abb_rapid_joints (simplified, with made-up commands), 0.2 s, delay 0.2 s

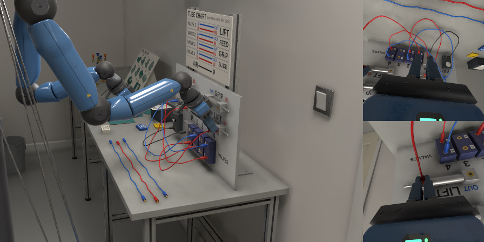R joints -9 20 88 -5 -74 8, 670 -145 217, 57 0 -82, 0 100 0, 10. L joints -19 -13 127 -11 -81 18, 453 131 216, 58 0 -82, 0 100 0, 19. Torso joints 820. Base. Camera 29 -1515 734, 34 89 -31, 94 -35 2
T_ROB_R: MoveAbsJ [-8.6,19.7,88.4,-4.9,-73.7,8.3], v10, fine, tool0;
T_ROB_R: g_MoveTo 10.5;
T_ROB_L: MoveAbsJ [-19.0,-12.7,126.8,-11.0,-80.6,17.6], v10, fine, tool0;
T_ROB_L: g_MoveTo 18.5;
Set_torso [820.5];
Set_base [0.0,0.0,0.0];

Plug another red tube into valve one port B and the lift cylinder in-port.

T_ROB_R: MoveAbsJ [-8.7,19.3,89.3,-5.1,-73.9,8.3], v20, fine, tool0;
T_ROB_R: g_MoveTo 25.5;
T_ROB_L: MoveAbsJ [-19.0,-12.8,126.8,-11.0,-80.6,17.6], v10, fine, tool0;
Set_base [0.5,0.0,0.0];
